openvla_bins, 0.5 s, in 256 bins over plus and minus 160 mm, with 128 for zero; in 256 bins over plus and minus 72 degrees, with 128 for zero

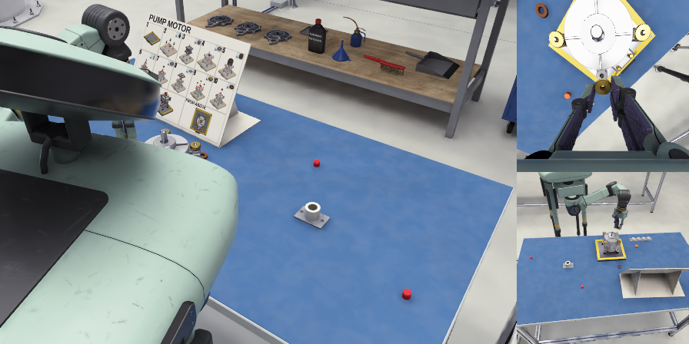R -294 -92 1099, 1 79 61, 9 61 -79, 24. Base. Camera 796, 0 -79 -61

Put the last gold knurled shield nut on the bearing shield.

129 131 133 128 128 128 25 128 128 128
